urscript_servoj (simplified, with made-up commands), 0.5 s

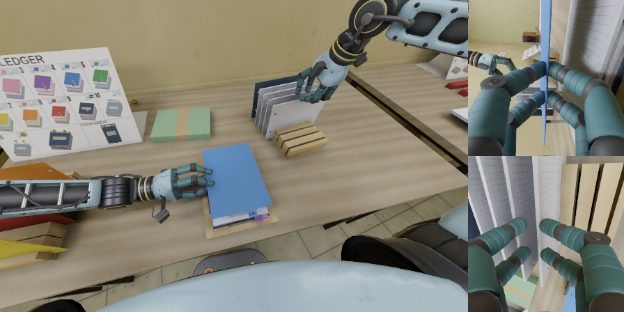R joints -30 120 41 105 -71 73 24, 507 -310 172, 32 5 -95, -94 -15 -32, 12, tips 18 -27 132, 19 1 127, -19 1 127, -19 -27 131. L joints -67 125 30 130 49 36 21, 334 19 73, 4 -100 -8, -6 8 -100, 0, tips 19 6 130, 19 -5 130, -19 -6 130, -19 5 130. Torso joints 606. Base. Camera 125 -13 448, 58 -10 -80, -18 -98 0
right: servoj([-0.5160, 2.0987, 0.7127, 1.8270, -1.2331, 1.2730, 0.4271])
right: rq_move(227)
right: set_thumb([0.018, -0.027, 0.132])
right: set_index([0.019, 0.001, 0.127])
right: set_middle([-0.019, 0.001, 0.127])
right: set_ring([-0.019, -0.027, 0.131])
left: servoj([-1.1625, 2.1734, 0.5227, 2.2756, 0.8620, 0.6358, 0.3626])
left: rq_move(255)
left: set_thumb([0.019, 0.006, 0.130])
left: set_index([0.019, -0.005, 0.130])
left: set_middle([-0.019, -0.006, 0.130])
left: set_ring([-0.019, 0.005, 0.130])
set_torso([0.606])
set_base([0.000, 0.000, 0.0000])

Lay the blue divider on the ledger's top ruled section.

right: servoj([-0.5182, 2.1022, 0.7146, 1.8207, -1.2293, 1.2742, 0.4237])
right: rq_move(226)
right: set_ring([-0.019, -0.026, 0.132])
left: servoj([-1.1189, 2.2344, 0.4702, 2.2684, 0.9313, 0.6595, 0.3634])
left: set_thumb([0.019, -0.014, 0.119])
left: set_index([0.019, 0.026, 0.107])
left: set_middle([-0.019, 0.027, 0.105])
left: set_ring([-0.019, -0.026, 0.106])
set_torso([0.605])
set_base([0.000, 0.000, -0.0002])
